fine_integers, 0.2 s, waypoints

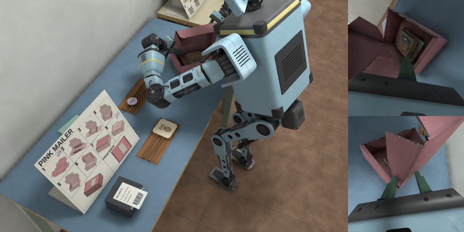R 394 -112 935, 15 70 -69, 69 43 58, 48. L 444 114 918, -20 -74 -64, 17 62 -77, 0. Base. Camera -457 1170 2041, 42 -48 -77, -75 -66 0
39376,-11214,93494,-11171,-25103,-11407,4783,44427,11360,91761,-3634,-27235,12738,0,0,0,0

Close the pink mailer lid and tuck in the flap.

40580,-11226,93494,-11162,-25106,-11408,4755,45706,11414,91761,-3633,-27243,12739,0,-1059,0,1
